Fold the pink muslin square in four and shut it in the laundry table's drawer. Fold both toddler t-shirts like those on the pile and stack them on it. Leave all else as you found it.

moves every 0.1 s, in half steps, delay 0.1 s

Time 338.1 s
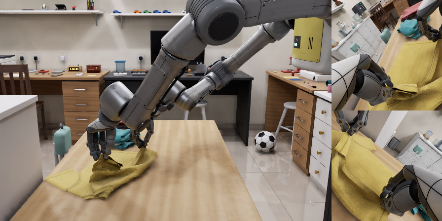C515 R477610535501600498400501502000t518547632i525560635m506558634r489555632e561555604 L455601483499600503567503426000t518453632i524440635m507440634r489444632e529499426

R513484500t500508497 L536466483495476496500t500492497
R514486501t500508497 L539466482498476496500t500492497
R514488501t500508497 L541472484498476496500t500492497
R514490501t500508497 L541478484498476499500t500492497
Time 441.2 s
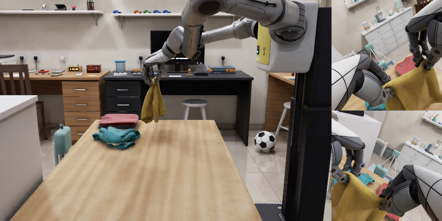C515 R485561632496597478401493491003t517539635i525557637m506559637r489552632e543521727 L489563603498598520599506485002t518456633i525439635m507437635r489442631e533481507

Rt502519493 Lt501490496 B500486499
Rt502519494 Lt501490496
Rt502519494 Lt501490496
Rt502519494 Lt501490496
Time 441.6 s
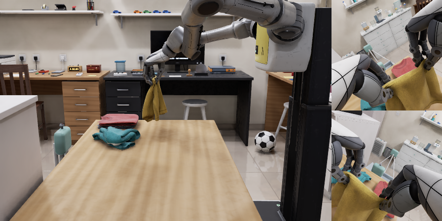C515 R485561637496598478401493491003t517539635i525557637m506559637r489552632e543521734 L489563608498598520599505485002t518456633i525439635m507437635r489442631e534481514

Rt502519494 Lt501490496
Rt502519493 Lt501490496
Rt502519493 Lt501490496
Rt502519493 L502498501t501490497
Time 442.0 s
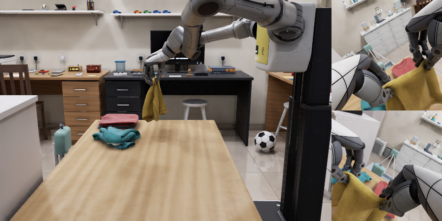C515 R485561636495598478401493491002t517539635i525557637m506559637r489552632e543521734 L489563608498598520599506485002t518456633i525439635m507437635r489442631e533481514

Rt502519494 Lt501490497
Rt502519494 Lt501489496
Rt502519494 Lt501490496
Rt502519494 Lt501490496
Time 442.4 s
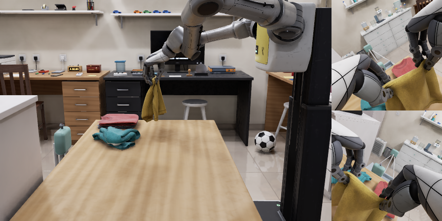C515 R485561636496598478401493491003t517539635i525557637m506559637r489552632e543521734 L489563608498598521599506485002t518456633i525439635m507437635r489442631e533481514

Rt502519493 Lt501490496
Rt502519493 Lt501490496
Rt502519493 Lt501490496
Rt502519494 Lt501490496
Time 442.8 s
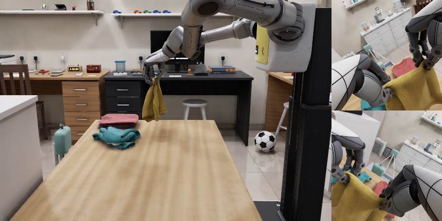C515 R485561636496598478401493491003t517539635i525557637m506559637r489552632e543521734 L489563608498598520599506485002t518456633i525439635m507437635r489442631e533481514

Rt502519494 Lt501490496
Rt502519494 Lt501490496
Rt502519494 Lt501490496
Rt502519493 Lt501490497
Rt502519493 Lt501490497
Rt502519493 Lt501489496
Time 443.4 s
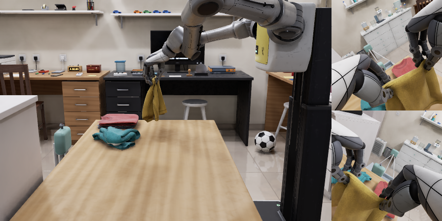C515 R485561636496598478401493491002t517539635i525557637m506559637r489552632e543521734 L489563608498598520599506485002t518456633i525439635m507437635r489442631e533481514

Rt502519494 Lt501490496
Rt502519494 Lt501490496
Rt502519494 Lt501490496
Rt502519494 Lt501490496
Rt502519493 Lt501490496
Rt502519493 Lt501490496
Rt502519493 Lt501490496
Rt502519494 Lt501490496
R499496502t502519494 L499498502t501490496
R485494506499500504500t502519494 L485494506500500503500t501490497
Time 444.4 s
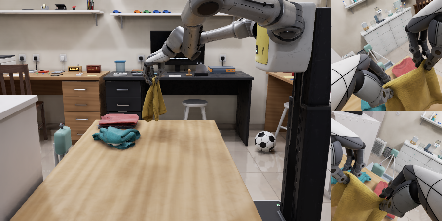C515 R485561636495598478401493491003t517539635i525557637m506559637r489552632e543521734 L489563608498598520599506485002t518456633i525439635m507437635r489442631e533481514

R470492512499500507500t502519494 L470490512502500507500t501490497
R461490518498498509500t502519493 L461490515501498508500t501489496
R454488520498498509500t502519493 L455488516501498511500t501490496
R450486522499498512500t502519493 L451486517501498511500t501490496e486508525
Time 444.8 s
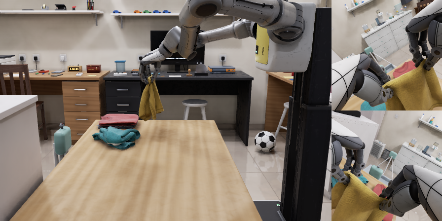C515 R479560638492597478401490491003t517539635i525557637m506559637r489552632e544520735 L483562610494598521598509485002t518456633i525439635m507437635r489442631e532482516

R447486522499500512500t502519494 L447486519503498512500t501490496e486508525
R446486524497500513500t502519494 L444486523503498512500t501490496
R443488524499498514500t502519494 L444486523502498514500t501490496
R442488523499498514500t502519494e500500500 L443486521502498514500t501490497
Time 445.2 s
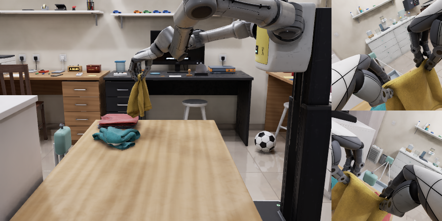C515 R467557643485596477402482490002t517539635i525557637m506559637r489552632e545520736 L471559614486597522598517486002t518456633i525439635m507437635r489442631e529484521

R444490520497500513500t502519494e496502495 L444488520502498514500t501490497
R447492519497500513500t502519494e496508492 L445490518503500515500t501490497
R448496518499500514500t502519493e497516490 L446494517505500514500t501490496
R451498515499500514500t502519493e497516490 L448500515503500512500t501490496m500504498
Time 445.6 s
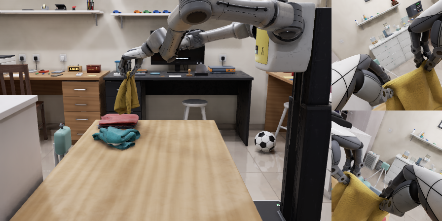C515 R454555648476594476404473489002t517539635i525557637m506559637r489552632e544520735 L458557619477595523596526487002t518455633i525439635m507437635r489442631e526488527

R452502513499500514500t502519494 L448502515502500514500t501490496
R451502515499500514500t502519494 L449502516503500515500t501490496
R448502515498500516500t502519494 L449502513503500515500t501490496e489542530
R447504512498500516500t502519494 L449504511502498517500t501490496e488542531
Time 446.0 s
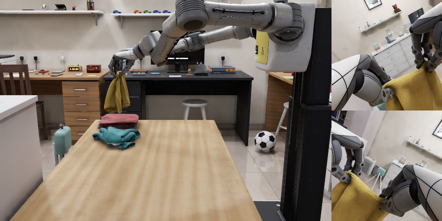C515 R443555651468591475407464489002t517539635i525557637m506559637r489552632e544523733 L446558623469592524593535488002t518455633i525439635m507437635r489442631e524494532

R447506512498502516500t502519494 L447504512504500518500t501490496e490546533
R447506512498502516500t502519494 L447508512503500515500t501490496e490552535
R450504512498500516500t502519494 L450506512503500515500t501490497e493552535
R455504513498500516500t502519494 L453506512503500515500t501490497e495550536
